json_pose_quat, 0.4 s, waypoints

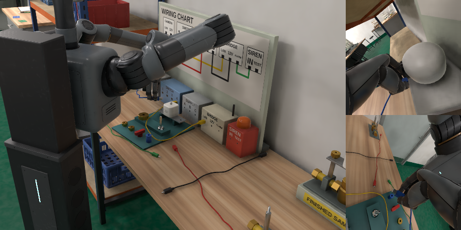R 327 -159 189, 0 -1 -100, -98 -20 0, 10, tips 16 32 124, 25 58 125, 6 59 124, -14 43 56. L 708 84 65, 9 0 -100, -45 -89 -4, 9, tips 16 -32 123, 24 -57 125, 6 -58 124, -14 -43 56. Base. Camera -814 -731 747, 82 35 -45, 40 -92 2
{"right": {"position": [0.327, -0.159, 0.189], "rotation": [0.003, 0.775, -0.632, 0.001], "gripper": 0.010, "thumb": [0.016, 0.032, 0.124], "index": [0.025, 0.058, 0.125], "middle": [0.006, 0.059, 0.124], "ring": [-0.014, 0.043, 0.056]}, "left": {"position": [0.708, 0.084, 0.065], "rotation": [0.010, -0.972, 0.232, -0.045], "gripper": 0.009, "thumb": [0.016, -0.032, 0.123], "index": [0.024, -0.057, 0.125], "middle": [0.006, -0.058, 0.124], "ring": [-0.014, -0.043, 0.056]}, "base": [0.000, 0.000, 0.000]}

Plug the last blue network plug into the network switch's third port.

{"right": {"position": [0.328, -0.159, 0.189], "gripper": 0.000, "thumb": [0.019, 0.051, 0.118], "index": [0.024, 0.048, 0.121], "middle": [0.006, 0.052, 0.121], "ring": [-0.013, 0.042, 0.057]}, "left": {"position": [0.711, 0.079, 0.065], "rotation": [0.009, -0.970, 0.236, -0.056], "gripper": 0.000, "thumb": [0.023, -0.070, 0.104], "index": [0.022, -0.033, 0.113], "middle": [0.006, -0.043, 0.116], "ring": [-0.013, -0.043, 0.056]}}
